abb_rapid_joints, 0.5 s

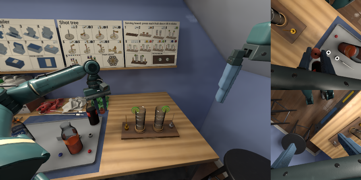R joints 120 29 -72 100 -55 115 -97, 338 -101 406, 0 0 -100, 0 100 0, 110. L joints 82 75 -70 105 104 -103 89, 390 359 186, -11 -18 -98, -84 55 -1, 24. Torso joints 435. Base. Head 26 29. Camera 111 40 510, 79 38 -48, 43 -90 0
T_ROB_R: MoveAbsJ [120.1,29.3,-71.5,99.8,-55.1,115.0,-96.9], vmax, fine, tool0;
T_ROB_R: g_MoveTo 110.0;
T_ROB_L: MoveAbsJ [81.7,75.0,-69.5,104.8,103.8,-102.6,89.0], vmax, fine, tool0;
T_ROB_L: g_MoveTo 24.3;
Set_torso [435.2];
Set_base [0.0,0.0,0.0];
Set_head [25.8,28.6];

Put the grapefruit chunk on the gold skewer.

T_ROB_R: MoveAbsJ [120.2,29.3,-71.5,99.8,-55.1,115.0,-96.9], vmax, fine, tool0;
T_ROB_L: MoveAbsJ [80.9,59.9,-70.6,97.8,100.5,-96.0,114.6], vmax, fine, tool0;
T_ROB_L: g_MoveTo 14.3;
